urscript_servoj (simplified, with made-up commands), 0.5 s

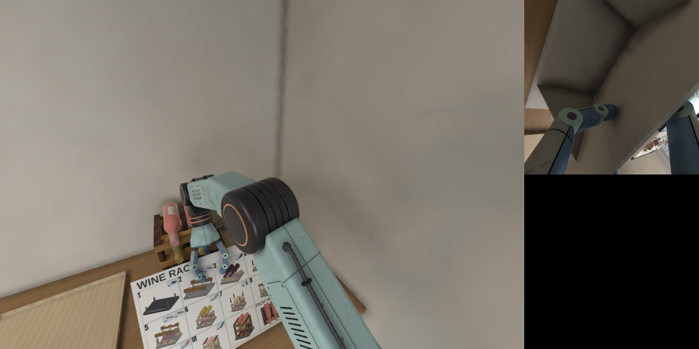R joints -12 41 71 6 94 -168, 471 128 214, -51 0 -86, -86 1 51, 26, tips 0 0 142, 28 14 147, -28 14 147. Torso joints 321. Base. Camera 49 168 743, 80 -41 -44, -45 -89 0
servoj([-0.2110, 0.7145, 1.2402, 0.0975, 1.6381, -2.9374])
rq_move(209)
set_thumb([0.000, 0.000, 0.142])
set_index([0.028, 0.014, 0.147])
set_middle([-0.028, 0.014, 0.147])
set_torso([0.321])
set_base([0.000, 0.000, 0.0000])

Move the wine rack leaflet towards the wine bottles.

servoj([-0.2117, 0.7124, 1.2468, 0.0978, 1.6282, -2.9375])
rq_move(189)
set_thumb([0.000, -0.012, 0.143])
set_index([0.035, 0.018, 0.147])
set_middle([-0.035, 0.018, 0.147])
